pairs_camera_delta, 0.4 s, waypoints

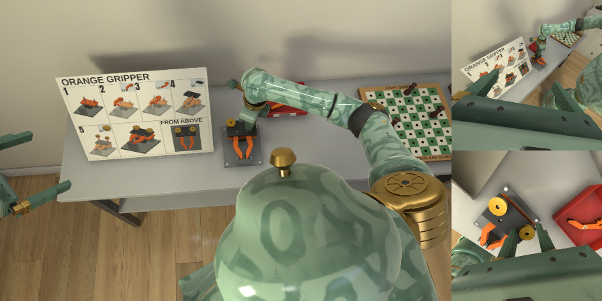R 84 -95 1018, 0 38 93, 45 -83 34, 38. L -326 20 563, 56 -34 76, 67 73 -16, 110. Base. Camera 993, -1 -38 -93

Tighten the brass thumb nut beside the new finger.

R: position x=-1 y=+0 z=+0 rotation rx=-0.2 ry=-6.0 rz=-14.8 grip=-20 | L: position x=+0 y=+0 z=+0 | base forward=+0 left=+0 turn_left=+0.0
